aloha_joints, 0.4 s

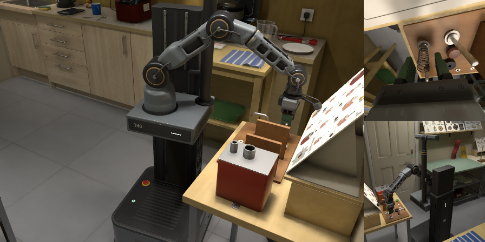R joints -97 43 82 0 55 16, -3 533 102, 0 0 -100, 99 -16 0, 45. Torso joints 464. Base. Camera 1191 515 748, -81 -29 -51, -35 94 1
[-1.688, 0.749, 1.429, 0.001, 0.963, 0.274, 0.48, 0.464, 0.000, 0.000, 0.000]

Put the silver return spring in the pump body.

[-1.688, 0.749, 1.429, 0.002, 0.963, 0.274, 0.19, 0.464, 0.000, 0.000, 0.000]
